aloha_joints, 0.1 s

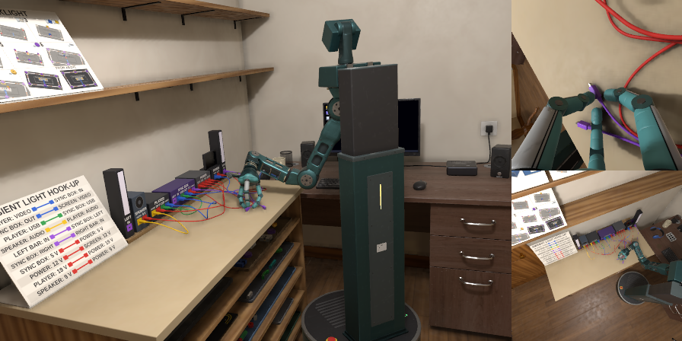R joints -53 21 96 78 -102 116, 161 423 843, -48 29 -83, 71 -43 -56, 21, tips 0 -12 153, 19 11 153, -20 11 152. Torso joints 575. Base. Camera -1474 967 1426, 91 -33 -25, -36 -93 -9
[-0.931, 0.372, 1.679, 1.365, -1.778, 2.019, 0.14, 0.000, -0.012, 0.153, 0.019, 0.011, 0.153, -0.020, 0.011, 0.152, 0.575, 0.000, 0.000, 0.000]

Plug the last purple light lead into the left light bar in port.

[-0.932, 0.373, 1.678, 1.364, -1.779, 2.022, 0.14, 0.000, -0.013, 0.152, 0.018, 0.011, 0.153, -0.019, 0.011, 0.153, 0.575, 0.000, 0.000, 0.000]
